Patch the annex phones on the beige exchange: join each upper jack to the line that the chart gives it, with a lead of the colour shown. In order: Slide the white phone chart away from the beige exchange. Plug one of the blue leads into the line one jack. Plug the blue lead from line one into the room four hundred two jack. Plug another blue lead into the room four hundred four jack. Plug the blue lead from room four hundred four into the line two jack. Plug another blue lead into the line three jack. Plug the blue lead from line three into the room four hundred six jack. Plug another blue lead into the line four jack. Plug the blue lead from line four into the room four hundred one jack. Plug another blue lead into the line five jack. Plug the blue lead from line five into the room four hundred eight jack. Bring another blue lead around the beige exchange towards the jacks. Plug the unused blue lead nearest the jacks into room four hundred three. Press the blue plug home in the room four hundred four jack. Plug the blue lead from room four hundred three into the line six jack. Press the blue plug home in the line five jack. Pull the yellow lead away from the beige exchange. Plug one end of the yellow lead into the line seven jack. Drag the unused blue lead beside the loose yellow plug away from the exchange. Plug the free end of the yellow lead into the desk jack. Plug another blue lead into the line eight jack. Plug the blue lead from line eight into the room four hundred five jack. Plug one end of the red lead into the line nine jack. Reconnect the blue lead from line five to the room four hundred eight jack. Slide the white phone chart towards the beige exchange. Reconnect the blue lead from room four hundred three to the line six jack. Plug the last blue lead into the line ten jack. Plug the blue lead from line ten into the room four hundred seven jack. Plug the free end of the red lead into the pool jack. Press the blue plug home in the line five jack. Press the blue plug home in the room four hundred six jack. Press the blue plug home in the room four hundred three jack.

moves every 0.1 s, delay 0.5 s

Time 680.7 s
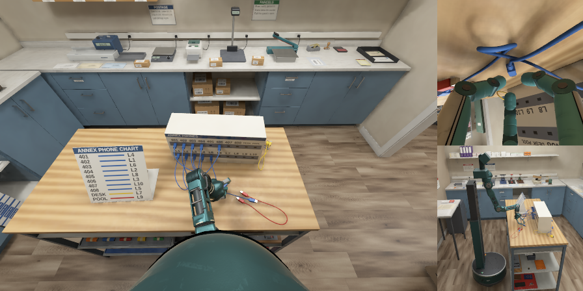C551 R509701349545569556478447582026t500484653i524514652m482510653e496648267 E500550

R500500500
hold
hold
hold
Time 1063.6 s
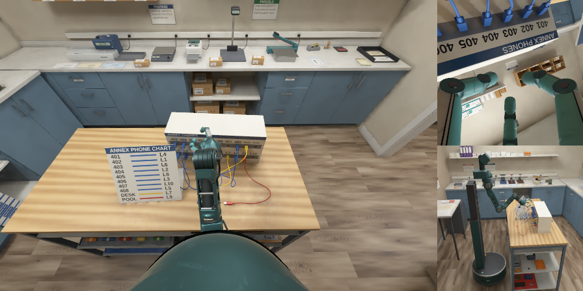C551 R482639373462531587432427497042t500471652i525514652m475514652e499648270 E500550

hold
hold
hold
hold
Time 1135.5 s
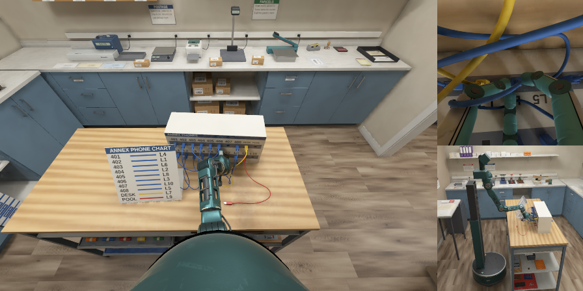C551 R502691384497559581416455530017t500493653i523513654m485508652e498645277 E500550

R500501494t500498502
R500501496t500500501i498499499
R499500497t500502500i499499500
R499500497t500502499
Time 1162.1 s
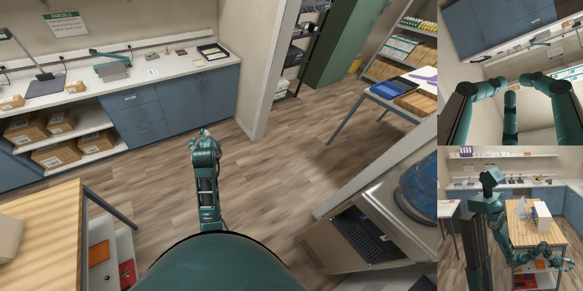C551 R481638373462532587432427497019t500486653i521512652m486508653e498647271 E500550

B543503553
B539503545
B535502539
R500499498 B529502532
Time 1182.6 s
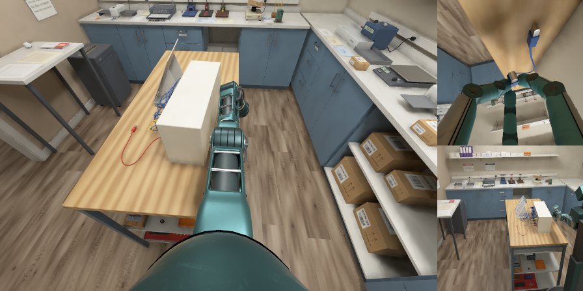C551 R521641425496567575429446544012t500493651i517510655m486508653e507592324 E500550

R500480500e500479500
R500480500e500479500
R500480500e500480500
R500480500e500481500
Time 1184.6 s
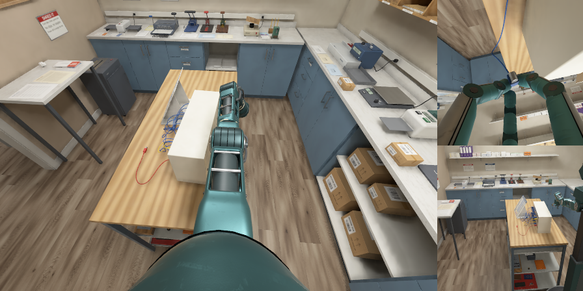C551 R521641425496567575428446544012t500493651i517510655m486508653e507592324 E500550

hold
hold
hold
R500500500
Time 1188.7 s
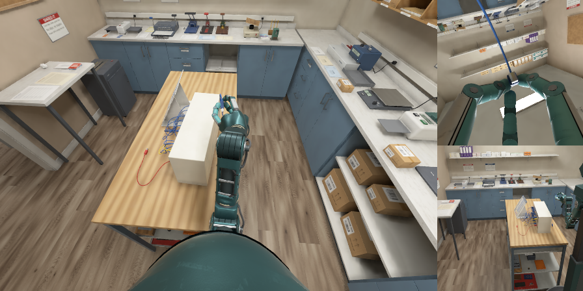C551 R506596376473500596430431480012t500493651i517510655m486508653e506642284 E500550

hold
hold
hold
hold
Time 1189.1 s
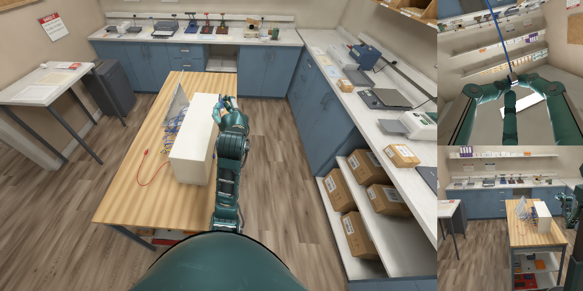C551 R506596376473500596431431480012t500493651i517510655m486508653e506641284 E500550

hold
hold
hold
hold
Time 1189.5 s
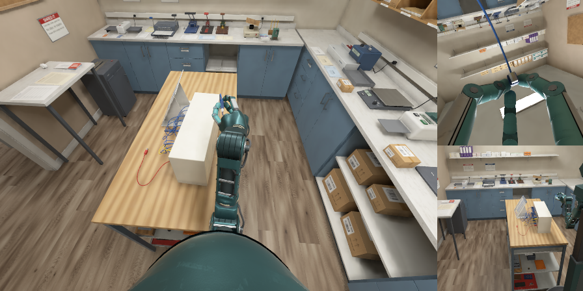C551 R506596376473500596431431480012t500493651i517510655m486508653e506641284 E500550

hold
hold
hold
hold
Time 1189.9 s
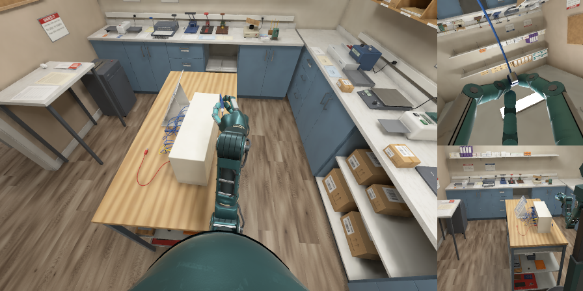C551 R506596376473500596431431480012t500493651i517510655m486508653e506641284 E500550

B493500500
B481500500
B466500500
B454500500
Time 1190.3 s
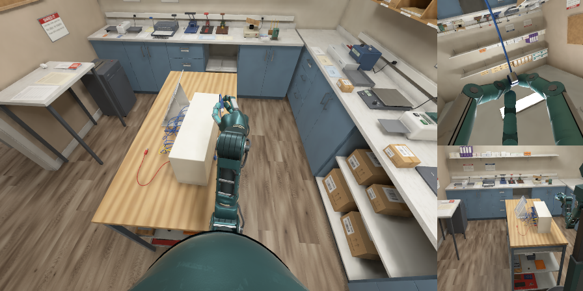C551 R506596376473500596431431480012t500493651i517510655m486508653e506641284 E500550

R500495491 B444500500
B438500500
B436500500
B438500500
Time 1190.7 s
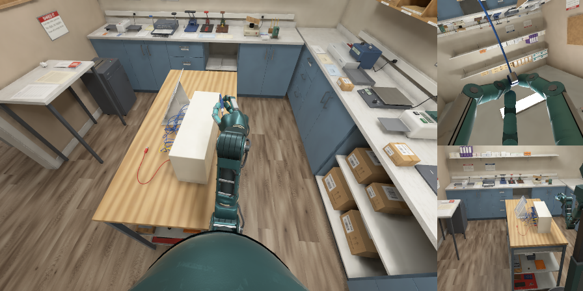C551 R506597375473501596430431481012t500493651i517510655m486508653e506641283 E500550

B444500500
B454500500
B467500500
B482500500
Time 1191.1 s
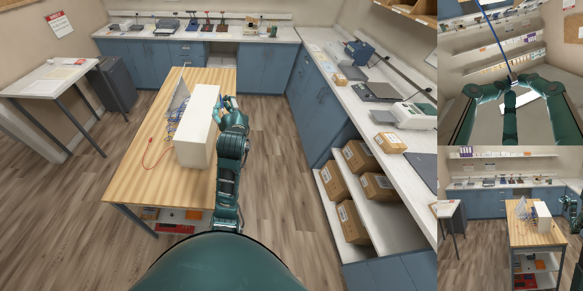C551 R506596376473500596431431480012t500493651i517510655m486508653e506641288 E500550

hold
hold
hold
hold
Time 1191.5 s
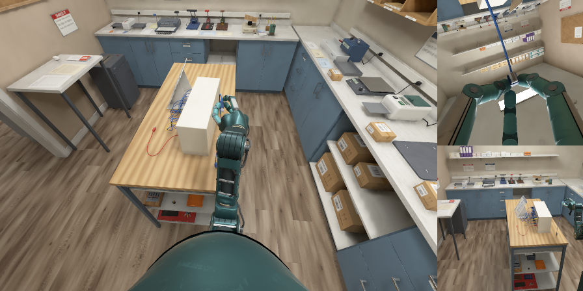C551 R506596376473500596431431480012t500493651i517510655m486508653e506642287 E500550

hold
hold
hold
hold
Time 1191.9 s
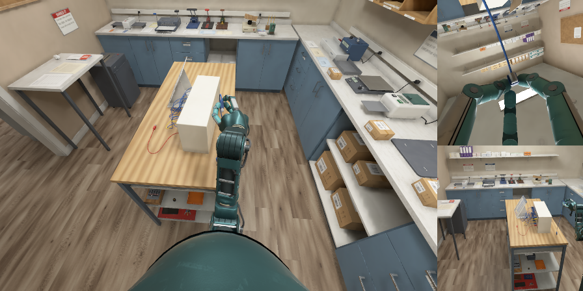C551 R506597376473500596430431480012t500493651i517510655m486508653e506641283 E500550

hold
hold
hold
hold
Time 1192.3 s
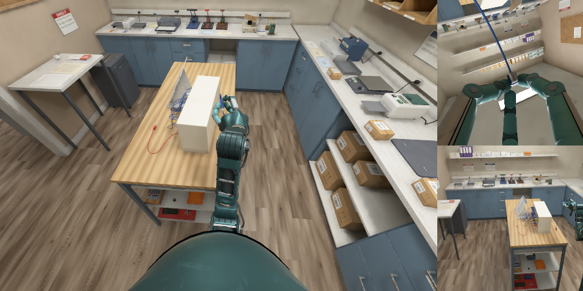C551 R506596376473500596431431480012t500494651i517510655m486508653e506641285 E500550

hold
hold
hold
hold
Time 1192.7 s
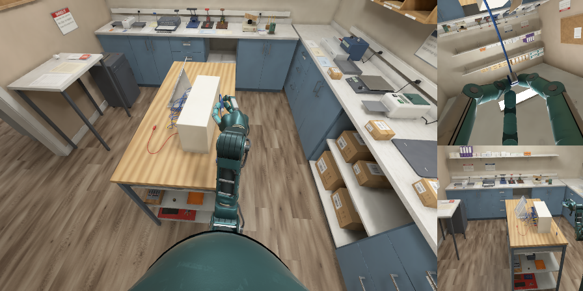C551 R506596376473500596431431480012t500494651i517510655m486508653e506641283 E500550

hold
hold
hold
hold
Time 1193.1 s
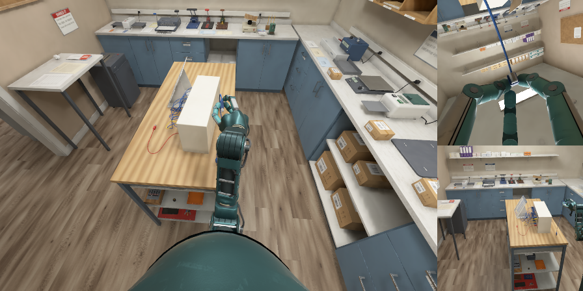C551 R506596376473500596431431480012t500494651i517510655m486508653e506641284 E500550

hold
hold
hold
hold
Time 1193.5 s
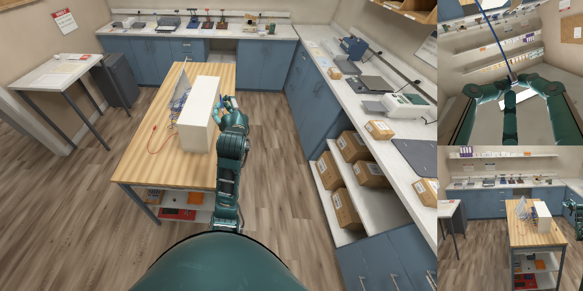C551 R506596376473500596431431480012t500494651i517510655m486508653e506641284 E500550

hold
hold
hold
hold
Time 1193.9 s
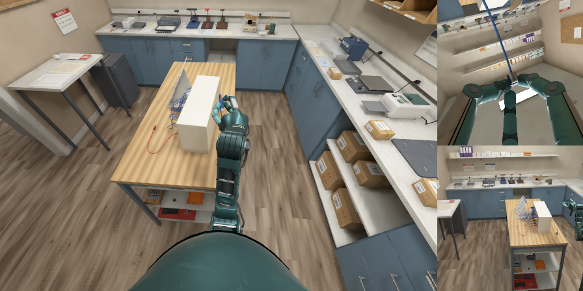C551 R506596376473500596431431480012t500494651i517510655m486508653e506641284 E500550

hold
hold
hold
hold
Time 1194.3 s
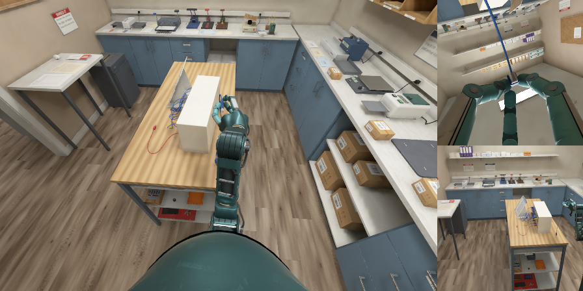C551 R506596376473500596431431480012t500494651i517510655m486508653e506641284 E500550

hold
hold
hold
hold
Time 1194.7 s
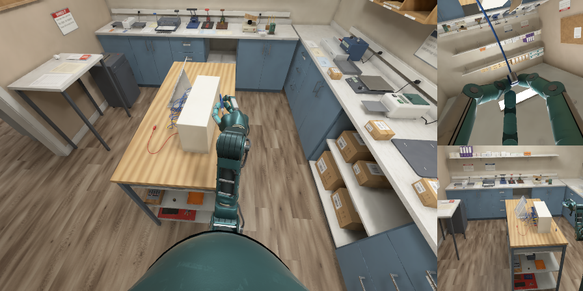C551 R506596376473500596431431480012t500494651i517510655m486508653e506641284 E500550

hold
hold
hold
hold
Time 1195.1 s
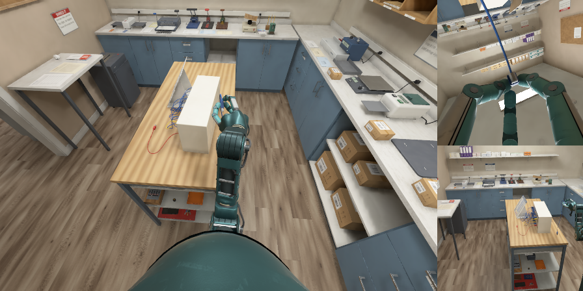C551 R506596376473500596431431480012t500494651i517510655m486508653e506641284 E500550

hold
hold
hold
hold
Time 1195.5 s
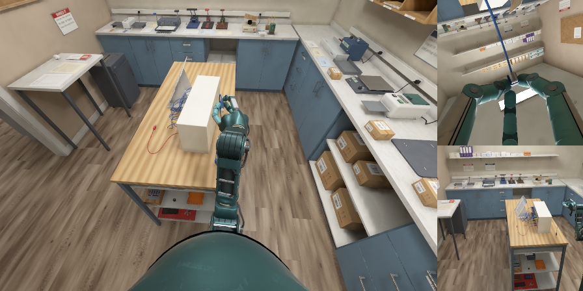C551 R506596376473500596431431480012t500494651i517510655m486508653e506641284 E500550

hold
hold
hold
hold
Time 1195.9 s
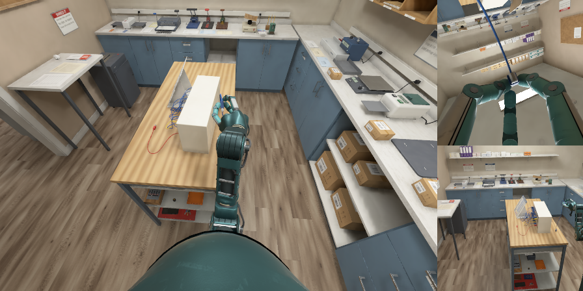C551 R506596376473500596431431480012t500494651i517510655m486508653e506641284 E500550

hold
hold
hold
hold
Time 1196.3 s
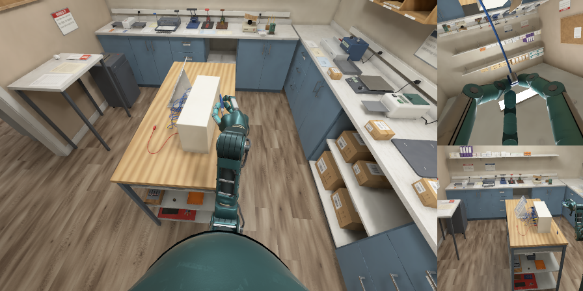C551 R506596376473500596431431480012t500494651i517510655m486508653e506641284 E500550

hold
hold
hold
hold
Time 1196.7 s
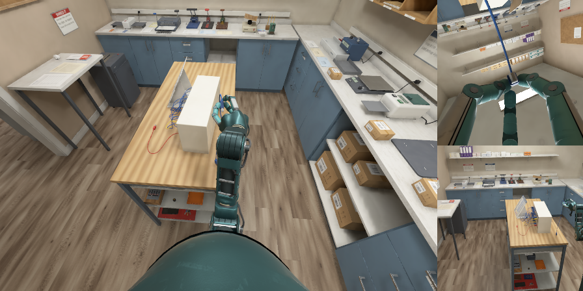C551 R506596376473500596431431480012t500494651i517510655m486508653e506641284 E500550

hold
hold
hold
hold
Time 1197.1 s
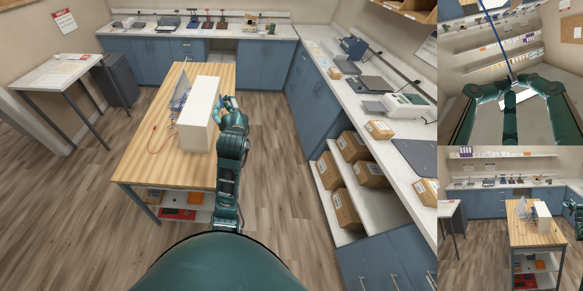C551 R506596376473500596431431480012t500494651i517510655m486508653e506641284 E500550

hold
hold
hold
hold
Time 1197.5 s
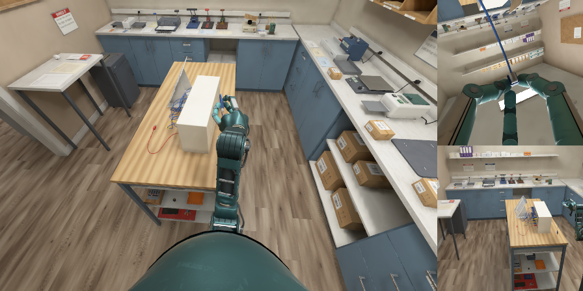C551 R506596376473500596431431480012t500494651i517510655m486508653e506641284 E500550

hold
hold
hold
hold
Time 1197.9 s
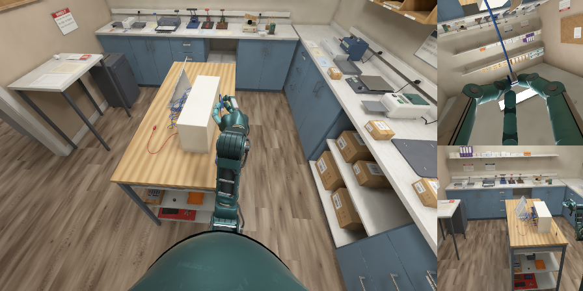C551 R506596376473500596431431480012t500494651i517510655m486508653e506641284 E500550

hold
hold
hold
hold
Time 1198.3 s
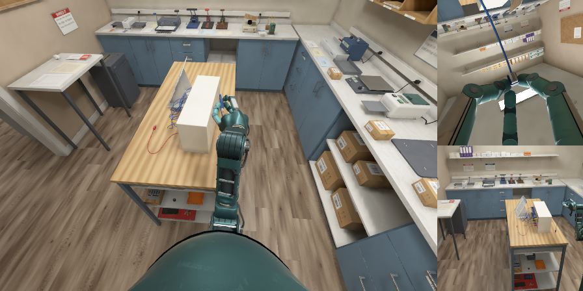C551 R506596376473500596431431480012t500494651i517510655m486508653e506641284 E500550

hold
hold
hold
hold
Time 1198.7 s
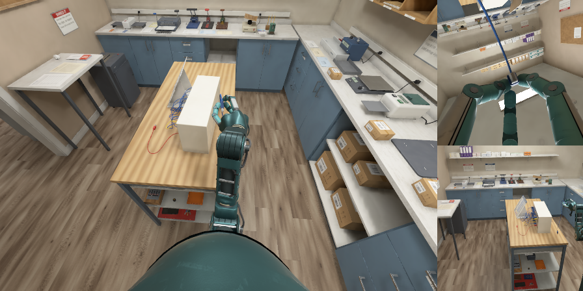C551 R506596376473500596431431480012t500494651i517510655m486508653e506641284 E500550

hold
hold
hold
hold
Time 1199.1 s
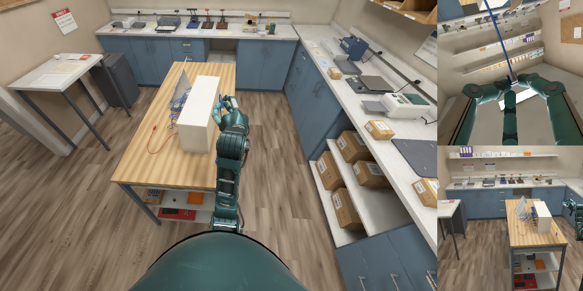C551 R506596376473500596431431480012t500494651i517510655m486508653e506641284 E500550

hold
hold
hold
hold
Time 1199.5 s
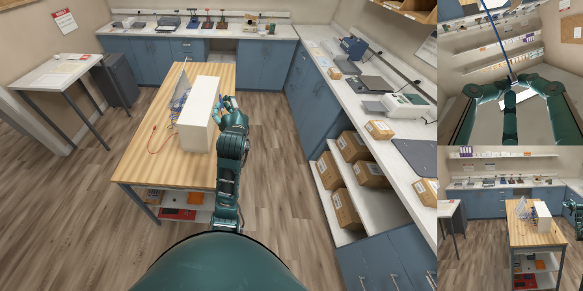C551 R506596376473500596431431480012t500494651i517510655m486508653e506641284 E500550

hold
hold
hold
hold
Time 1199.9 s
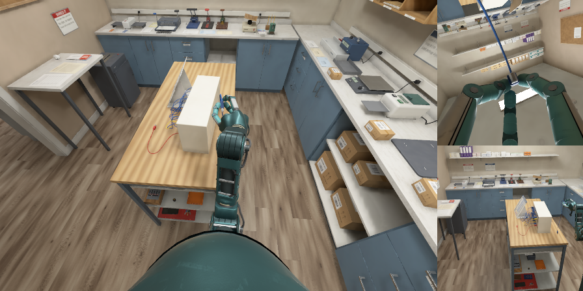C551 R506596376473500596431431480012t500494651i517510655m486508653e506641284 E500550

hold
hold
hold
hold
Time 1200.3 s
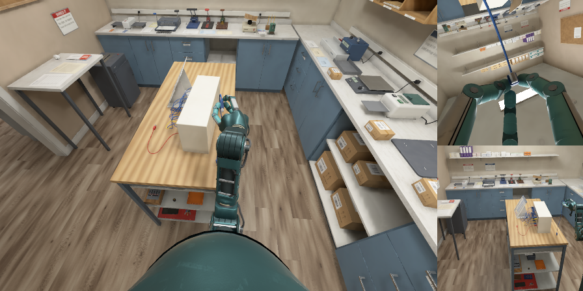C551 R506596376473500596431431480012t500494651i517510655m486508653e506641284 E500550

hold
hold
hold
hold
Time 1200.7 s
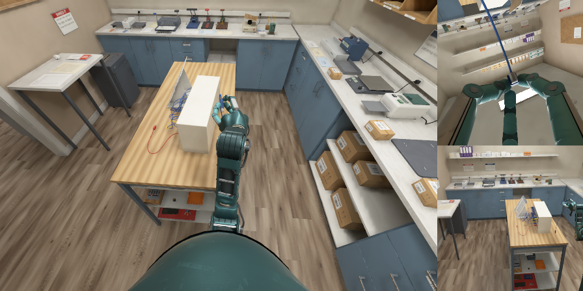C551 R506596376473500596431431480012t500494651i517510655m486508653e506641284 E500550

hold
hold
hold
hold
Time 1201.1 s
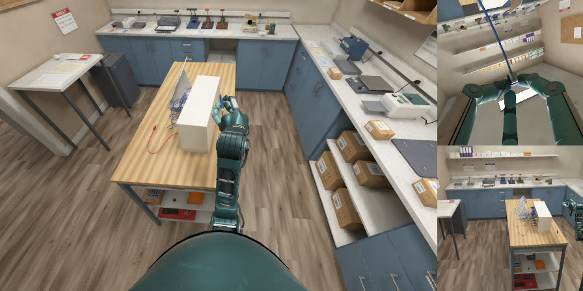C551 R506596376473500596431431480012t500494651i517510655m486508653e506641284 E500550

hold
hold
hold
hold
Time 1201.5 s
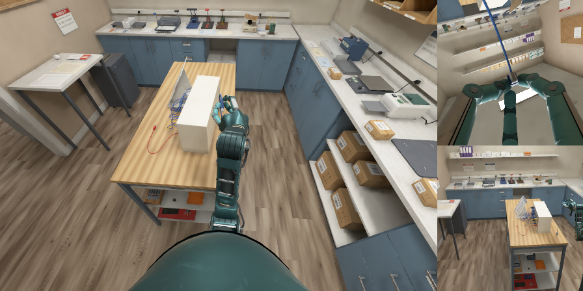C551 R506596376473500596431431480012t500494651i517510655m486508653e506641284 E500550

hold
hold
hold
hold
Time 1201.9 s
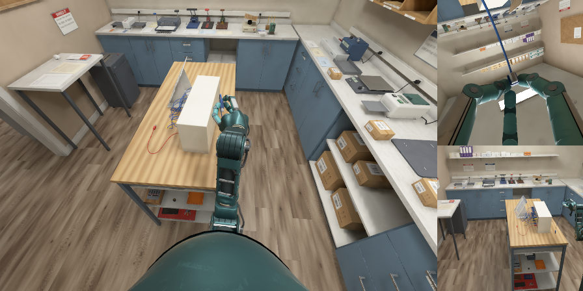C551 R506596376473500596431431480012t500494651i517510655m486508653e506641284 E500550

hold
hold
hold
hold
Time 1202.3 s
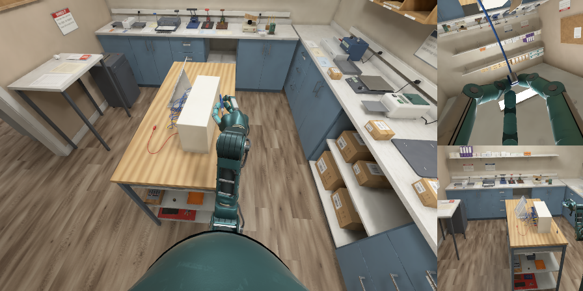C551 R506596376473500596431431480012t500494651i517510655m486508653e506641284 E500550

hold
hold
R495499499500499500500
R489497497500497500500
